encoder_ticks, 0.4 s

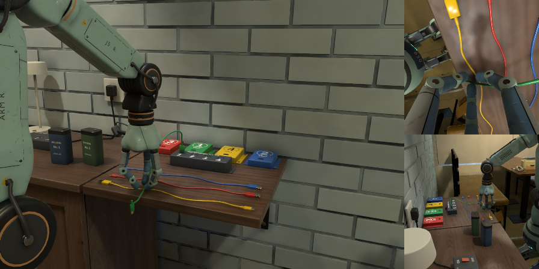R joints 19 -13 125 6 55 31, 317 -94 824, 0 0 -100, 60 -80 0, 16, tips 0 -16 147, 14 8 146, -14 8 147. Torso joints 30. Base. Camera -418 -411 1159, 94 22 -26, 23 -97 1
2266,1903,3468,2115,2673,2400,16,0,-16,147,14,8,146,-14,8,147,30,0,0,2048

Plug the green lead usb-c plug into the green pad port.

2266,1893,3461,2114,2688,2401,20,0,-19,147,16,9,146,-16,9,147,30,0,0,2048
